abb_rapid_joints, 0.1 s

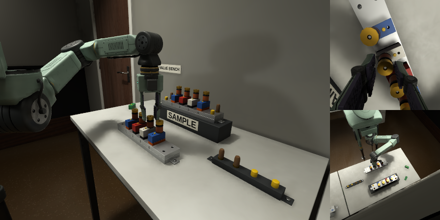R joints -53 111 71 122 62 93 -138, 583 -89 967, 0 0 -100, -91 42 0, 33. Torso joints 615. Base. Camera 249 -551 1175, 63 71 -32, 75 -66 1
MoveAbsJ [-53.4,111.5,71.3,122.3,62.0,93.3,-138.5], vmax, fine, tool0;
g_MoveTo 32.8;
Set_torso [615.2];
Set_base [0.0,0.0,0.0];

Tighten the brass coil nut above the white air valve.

MoveAbsJ [-53.8,112.6,71.9,122.3,61.4,92.2,-161.6], vmax, fine, tool0;
g_MoveTo 12.8;
Set_base [0.1,-0.1,0.0];
